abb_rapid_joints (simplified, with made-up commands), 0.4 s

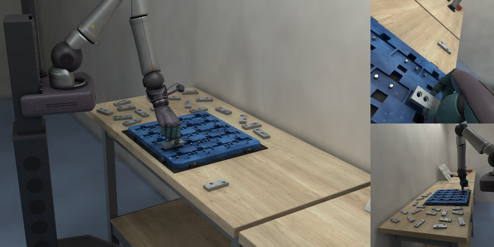R joints 4 44 -13 125 -106 24 166, 408 -194 47, 1 0 -100, 27 -96 0, 11, tips 15 29 124, 15 67 125, 6 44 64, -10 41 57, -19 34 62. Torso joints 761. Base. Camera -7 -1902 810, 24 90 -37, 97 -26 0
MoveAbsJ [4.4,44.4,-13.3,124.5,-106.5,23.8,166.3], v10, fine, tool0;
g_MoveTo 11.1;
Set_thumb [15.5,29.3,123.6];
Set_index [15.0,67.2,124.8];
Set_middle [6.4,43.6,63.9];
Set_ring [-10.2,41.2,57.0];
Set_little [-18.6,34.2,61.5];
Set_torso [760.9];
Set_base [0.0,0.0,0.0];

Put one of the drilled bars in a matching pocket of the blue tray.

MoveAbsJ [5.1,45.2,-12.0,125.0,-110.8,24.8,169.6], v20, fine, tool0;
g_MoveTo 0.0;
Set_thumb [20.2,69.6,102.9];
Set_index [23.1,26.0,102.8];
Set_middle [6.3,43.6,64.2];
Set_ring [-10.4,41.2,56.4];
Set_little [-17.4,34.3,61.8];
Set_base [0.1,-0.2,0.0];
